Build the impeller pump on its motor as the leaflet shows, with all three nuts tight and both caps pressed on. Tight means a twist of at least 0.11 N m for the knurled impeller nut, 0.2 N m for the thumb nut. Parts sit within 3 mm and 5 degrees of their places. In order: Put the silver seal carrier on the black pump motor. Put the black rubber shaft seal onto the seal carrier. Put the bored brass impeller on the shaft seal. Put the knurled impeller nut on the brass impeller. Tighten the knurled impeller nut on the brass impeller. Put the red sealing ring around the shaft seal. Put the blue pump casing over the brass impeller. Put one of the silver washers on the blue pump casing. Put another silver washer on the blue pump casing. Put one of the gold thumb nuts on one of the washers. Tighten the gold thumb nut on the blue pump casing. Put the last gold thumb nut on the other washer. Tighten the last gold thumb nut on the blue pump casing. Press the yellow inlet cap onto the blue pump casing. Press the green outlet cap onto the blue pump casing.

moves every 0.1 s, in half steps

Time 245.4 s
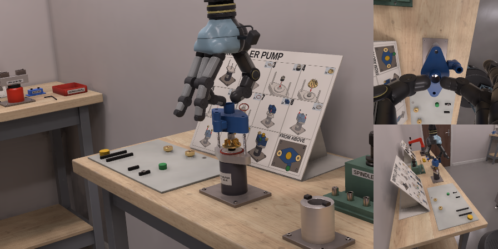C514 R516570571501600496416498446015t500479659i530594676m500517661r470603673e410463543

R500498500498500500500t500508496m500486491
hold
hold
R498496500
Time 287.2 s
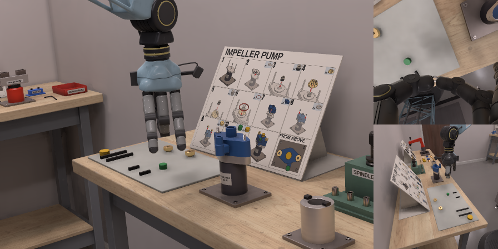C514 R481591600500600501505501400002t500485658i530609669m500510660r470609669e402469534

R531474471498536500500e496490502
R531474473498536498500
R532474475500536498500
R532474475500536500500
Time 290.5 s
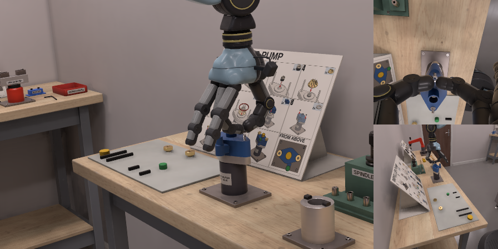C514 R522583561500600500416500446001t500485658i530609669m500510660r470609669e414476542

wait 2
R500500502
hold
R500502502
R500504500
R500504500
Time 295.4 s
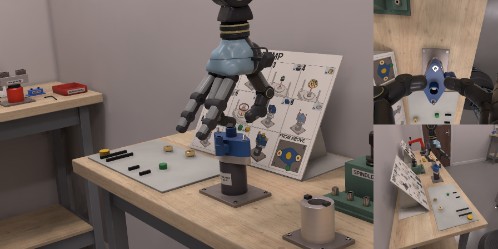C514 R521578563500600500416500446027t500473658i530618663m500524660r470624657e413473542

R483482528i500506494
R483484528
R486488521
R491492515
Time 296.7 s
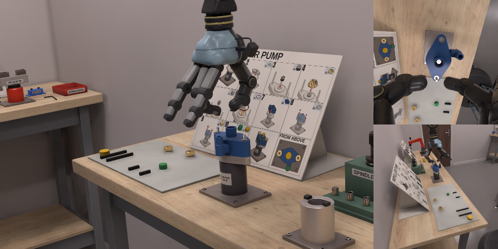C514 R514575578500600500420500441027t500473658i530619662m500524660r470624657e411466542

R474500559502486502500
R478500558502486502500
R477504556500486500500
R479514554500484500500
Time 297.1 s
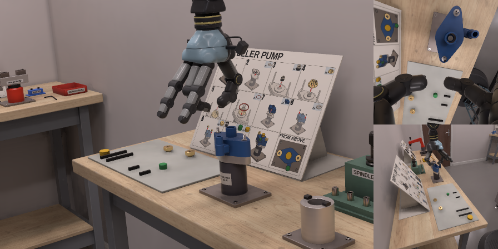C514 R509576590500600500426500432027t500473658i530619662m500524660r470624657e411464543

R481524554500480500500
R485530554500478502500
R485532554500476500500
R485530554502476500500
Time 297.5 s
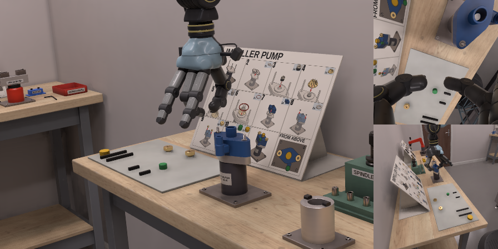C514 R505582601500600499438500422027t500473658i530619662m500524660r470624657e415466546

R481528554502478500500
R485528554500478500500
R487530556500476500500e523522512
R487530554500478500500
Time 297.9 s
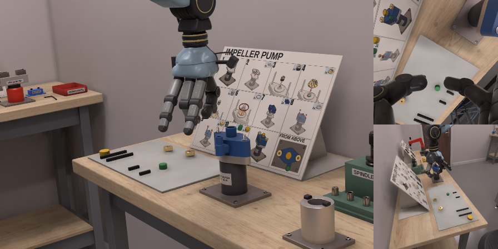C514 R502588612500600500452500412027t500473658i530619662m500524660r470624657e419469548

R485528552500478500500
R483528554500478500500
R485530554500476500500
R485530552500476500500
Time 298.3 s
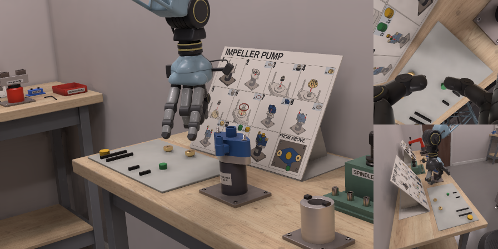C514 R499594624500600500467500405027t500473658i530619662m500524660r470624657e424473552

R485530552500478500500
R485528554502478500500e522526518
R487530554502478500500
R489530551500478500500
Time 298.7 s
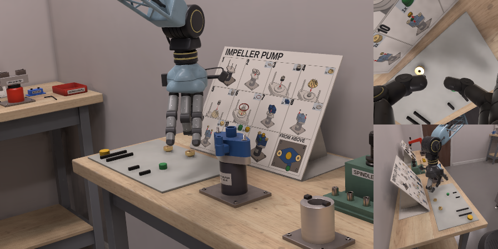C514 R496601634500600500483500401027t500473658i530619662m500524660r470624657e429477557

R489532549500480500500
R490540543500488500500
R493546531
R498538516
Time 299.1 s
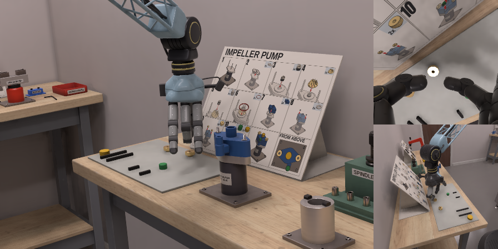C514 R494609643500600500493500400027t500473658i530619662m500524660r470624657e435482562

R499528506
R498514500
hold
hold
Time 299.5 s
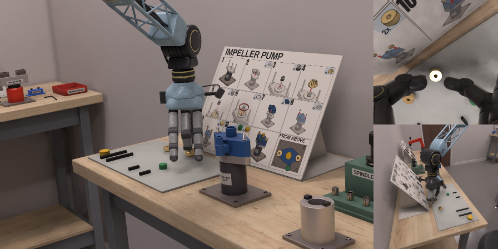C514 R494613644500600500493500400027t500473658i530619662m500524660r470624657e436485563

hold
R500508500
R500514500e502516498
R500518500
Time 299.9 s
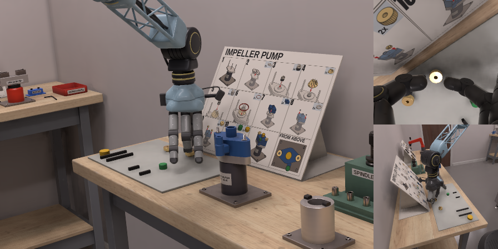C514 R494614644500600500493500400027t500473658i530619662m500524660r470624657e436486563

R500514498
R498510500
hold
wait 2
Rt500504500m500496500
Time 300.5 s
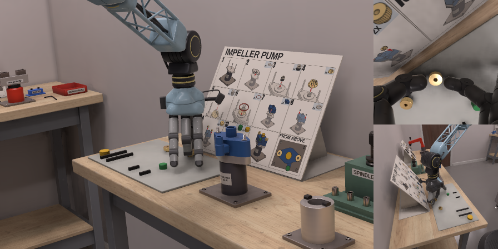C514 R493616644500600500493500400027t500473658i530619662m500524660r470624657e436488563

Rt500505500m500495500
Rm500495500
Rt500504500m500495500
Rm500495500
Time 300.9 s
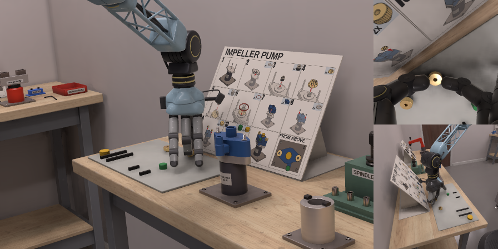C514 R493616644500600500493500400018t500478658i530619662m500519661r470624657e436488563

Rt500500499i500505496m500496498r500499501
Rt500501498i500503498m500495497r500496504
Rt500503498i500501499m500493497r500495505
Ri500498501m500495498r500493506
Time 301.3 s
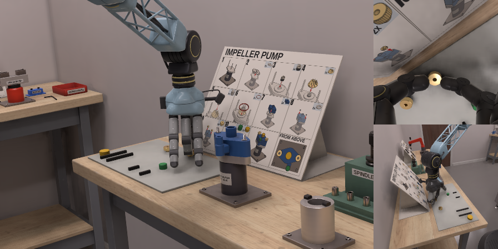C514 R493616644500600500493500400017t500477658i530620661m500518660r470621660e436488563

Ri500497502r500496503
Ri500495504
Ri500495504r500498502
Ri500495503r500496503
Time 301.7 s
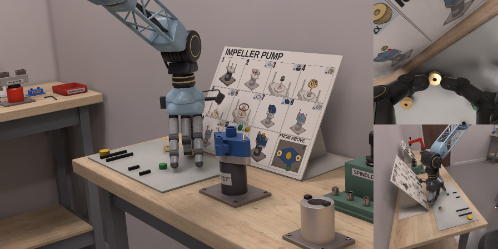C514 R493616644500600500493500400017t500477658i530615665m500518660r470617664e436488563

Ri500497502r500497502
Rr500500499
R500498500r500499500
R500496500
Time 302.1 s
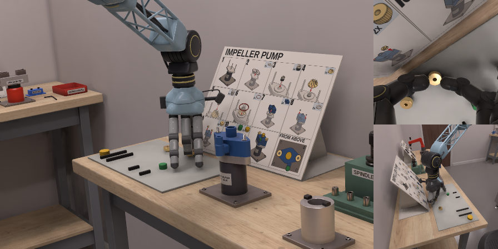C514 R494616644500600500493500400017t500477658i530613666m500518660r470614665e436487563

R498490500
R498486500t500505498i500498501m500494498r500497502
R500484498i500496502m500493497r500496503
R500484498i500495503m500492497r500495503
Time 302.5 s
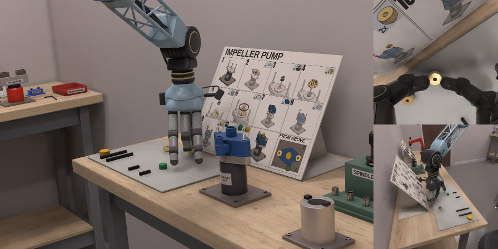C514 R493613644500600500493500400017t500478658i530610668m500518660r470611667e436486562

R500486498t500506497i500496503m500491496r500495503
R500490500t500507497i500495503m500490496r500495503
Ri500495503m500489495r500495503
Rt500508496i500495503m500488494r500495503
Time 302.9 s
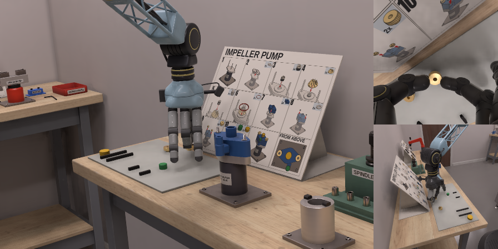C514 R493612644500600500493500400017t500478658i530604671m500518661r470605671e435484562

Ri500495503r500494503
Rt500509495i500495503m500487493r500494503
Ri500495503m500486493r500495503
R502492496i500495502r500496502
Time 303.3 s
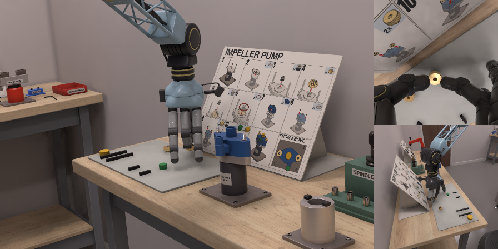C514 R493611644500600500493500400017t500478658i530598675m500518661r470598674e435484562

R503478488
R504462480i500497501r500497501
R503450474
R505448467
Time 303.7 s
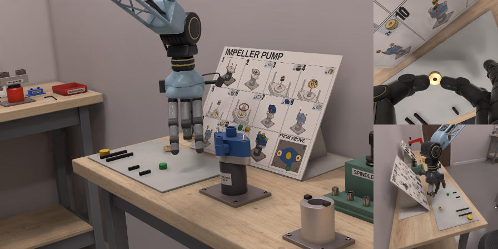C514 R494603639500600500493500400017t500478658i530595676m500518661r470595676e432479560

R508452459e471476473
R513460452
R517464448
R515468446
